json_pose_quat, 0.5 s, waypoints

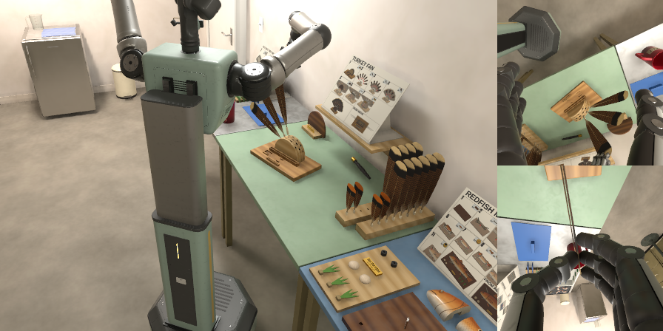R 665 -170 418, 6 36 -93, -85 51 14, 0, tips 0 -10 144, 23 5 146, 0 6 146, -23 6 146. L 479 200 563, 0 0 -100, 99 16 0, 126, tips 0 76 145, 23 -74 147, 0 -74 147, -23 -74 147. Base. Camera -1193 -636 1120, 80 26 -54, 32 -95 1
{"right": {"position": [0.665, -0.170, 0.418], "rotation": [0.116, -0.474, 0.860, 0.148], "gripper": 0.000, "thumb": [0.000, -0.010, 0.144], "index": [0.023, 0.005, 0.146], "middle": [0.000, 0.006, 0.146], "ring": [-0.023, 0.006, 0.146]}, "left": {"position": [0.479, 0.200, 0.563], "rotation": [0.000, -0.649, -0.761, 0.003], "gripper": 0.126, "thumb": [0.000, 0.076, 0.145], "index": [0.023, -0.074, 0.147], "middle": [0.000, -0.074, 0.147], "ring": [-0.023, -0.074, 0.147]}, "base": [0.000, 0.000, 0.000]}

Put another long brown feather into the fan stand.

{"right": {"position": [0.663, -0.172, 0.415], "rotation": [0.118, -0.478, 0.858, 0.145], "thumb": [0.000, -0.004, 0.142], "index": [0.023, 0.001, 0.144], "middle": [0.000, 0.002, 0.145], "ring": [-0.023, 0.001, 0.145]}}
